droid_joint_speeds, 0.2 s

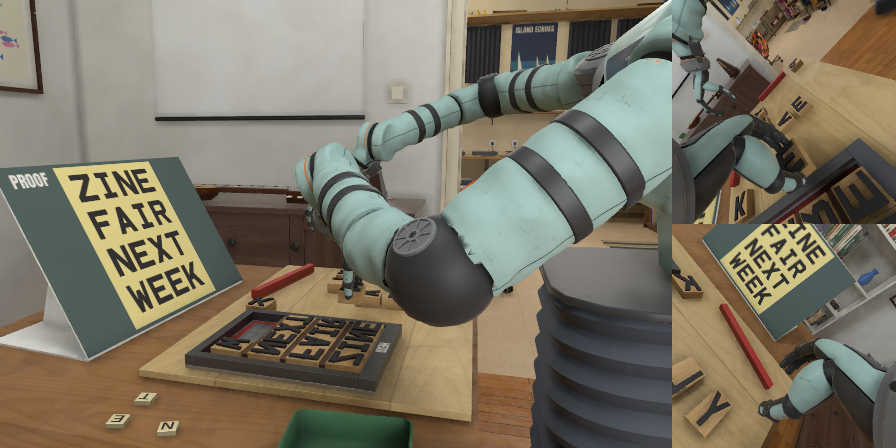R joints 74 73 -80 98 72 -49 63, 576 -290 122, -1 0 -100, 99 14 -1, 50, tips 13 8 104, 17 71 105, 3 71 105. L joints 52 24 -44 93 90 -85 -3, 456 -21 82, -1 0 -100, -8 100 0, 39, tips 12 -13 104, 17 -65 106, 3 -66 105. Torso joints 236. Base. Camera 261 720 313, 28 -94 -17, -96 -29 0

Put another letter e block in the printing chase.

[0.00, 0.00, 0.00, 0.00, 0.00, 0.00, 0.00, 0.37, 0.000, 0.000, 0.000, 0.000, 0.000, 0.000, 0.000, 0.000, 0.000, -0.11, 0.14, 0.07, 0.16, -0.46, 0.17, 0.60, 0.70, 0.000, 0.000, 0.000, 0.000, 0.000, 0.000, 0.000, 0.000, 0.000, 0.000, 0.000, 0.000, 0.00]
